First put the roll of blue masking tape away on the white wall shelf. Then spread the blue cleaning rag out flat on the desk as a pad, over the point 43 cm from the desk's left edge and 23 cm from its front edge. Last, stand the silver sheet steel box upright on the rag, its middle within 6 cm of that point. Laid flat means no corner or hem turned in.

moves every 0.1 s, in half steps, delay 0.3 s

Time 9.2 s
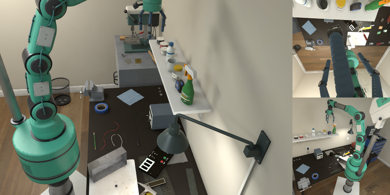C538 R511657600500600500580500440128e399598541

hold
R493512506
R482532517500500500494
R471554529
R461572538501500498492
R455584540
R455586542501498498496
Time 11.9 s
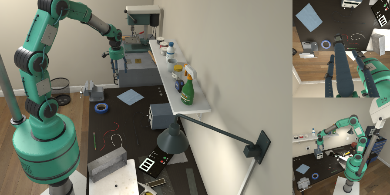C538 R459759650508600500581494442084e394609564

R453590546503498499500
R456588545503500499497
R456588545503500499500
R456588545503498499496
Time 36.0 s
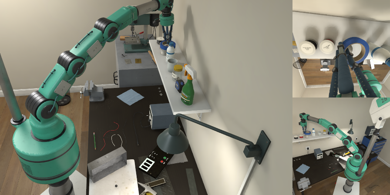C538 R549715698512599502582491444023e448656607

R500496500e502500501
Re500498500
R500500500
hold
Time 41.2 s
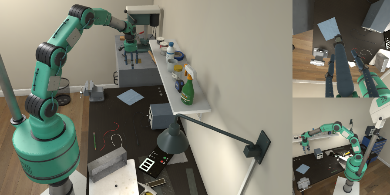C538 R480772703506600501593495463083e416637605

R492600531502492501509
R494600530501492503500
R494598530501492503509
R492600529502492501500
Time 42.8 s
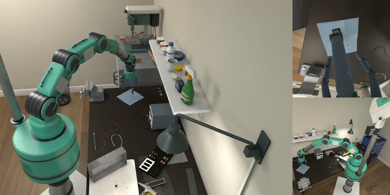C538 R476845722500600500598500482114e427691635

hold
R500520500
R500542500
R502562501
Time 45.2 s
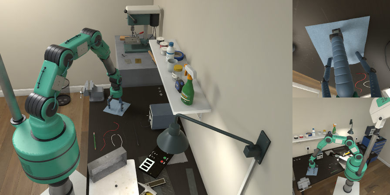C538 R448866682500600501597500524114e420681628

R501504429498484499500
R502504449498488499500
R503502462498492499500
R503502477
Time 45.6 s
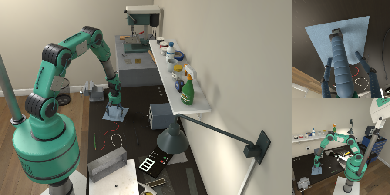C538 R448866663500600501593500538114e422674621

hold
hold
R498502499500500500500
hold
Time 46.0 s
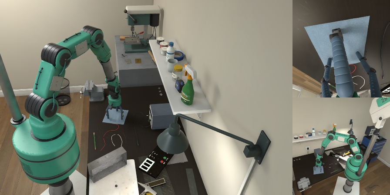C538 R448866657500600500591500542114e424673618

hold
R501502498500500500507
R501502498500500500514
R500504500
R499506502
R499504502
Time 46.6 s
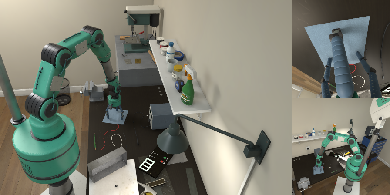C538 R448866656500600500591500542114e424672617

R500498500
R500476500
R499450497
R499426480500502500500
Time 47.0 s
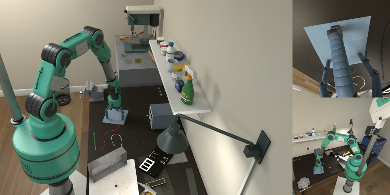C538 R448867657500600500591500542128e424673618

R501414461499504502500
R501416440499506502500
R500424422498506499500
R497432412498506499500
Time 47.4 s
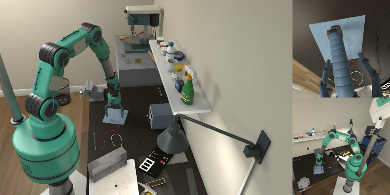C538 R448857655500600500591499542128e422665613

R499436409497508501500
R498440404497508501500
R499444402497508501500
R498448400497508501500
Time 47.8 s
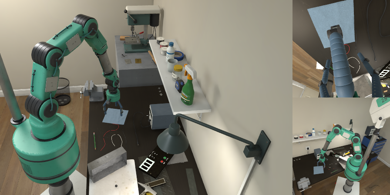C538 R448840639501600501593499538128e419648599

R499454398497508501500
R498460395497508501500
R498462393497508501500
R501468392496508500500
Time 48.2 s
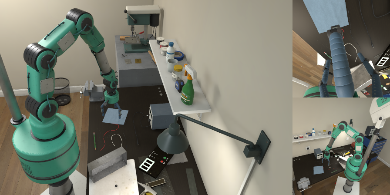C538 R448827618500600501595499532128e417634582

R499472392496508500500
R497478391497508501500
R498482389498508499500
R499486387496506498500
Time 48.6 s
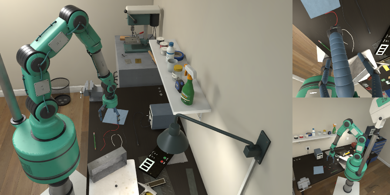C538 R447819595500600501596500526128e414625566

R499490387496506500500
R499492387496508500500
R499492387496508500500
R497494386496508500500
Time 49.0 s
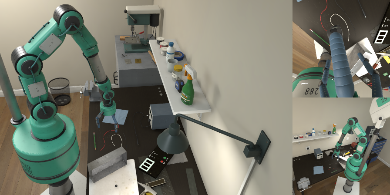C538 R447815572500600502598499521128e412620550

R499494387496508500500
R497494391496508500500
R498494400496506498500
R498496421496504500500
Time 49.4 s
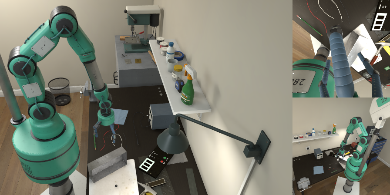C538 R447813547500600502599500516128e411617536

R499496445496504500500
R499498471
hold
hold
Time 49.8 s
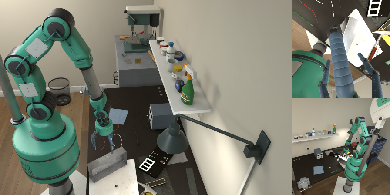C538 R446812527500600502599500511128e409616525

hold
R501520498
R501544498
R503562499
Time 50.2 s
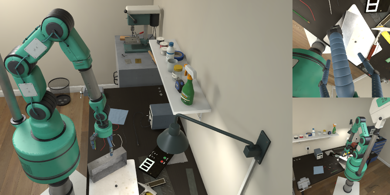C538 R446811523500600501599500510128e408615524

R501568498
R500566500
R500560500
R500548500
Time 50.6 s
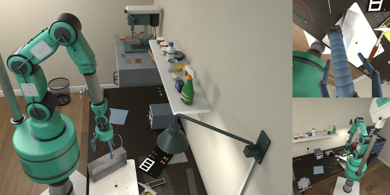C538 R447820523500600501599500510128e418621523

R500534500
R500518500
hold
hold
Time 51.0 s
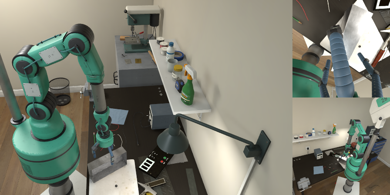C538 R447833523499600500599500510128e430633523

R500498500500500500460
R500500500500500500460
R500500500500500500460
hold
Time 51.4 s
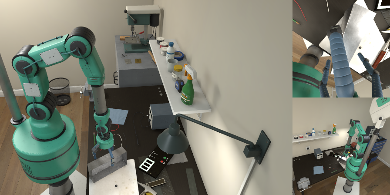C538 R447836523500600501599500510128e430635523

hold
hold
hold
R500500500500500500460
R500500500500500500460
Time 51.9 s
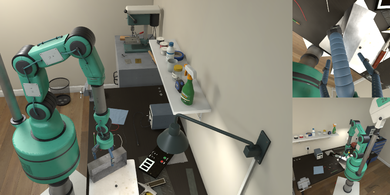C538 R447836523500600501599500510124e430635523

R500500500500500500490
R500496500498500499490
R500478500498500499490
R499456502
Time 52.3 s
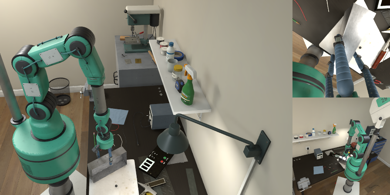C538 R447836523500600501599500510080e430635523

R498438510
R500434526
R502452557
R501474582
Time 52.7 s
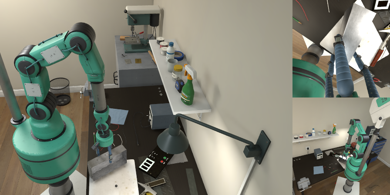C538 R446829523500600500599500510080e431630523

R501488593502500501500
R500492589
R500494569
R500496548
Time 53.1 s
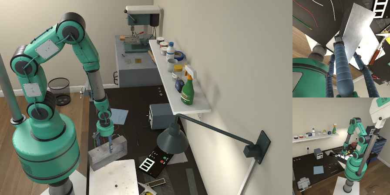C538 R447821537500600499599500510080e420622532

R501496524
hold
hold
hold
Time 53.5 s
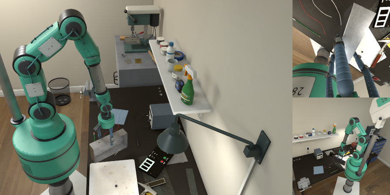C538 R447820550500600499599500510080e419622541

R501498524
R499496549
R499496575
R500496591
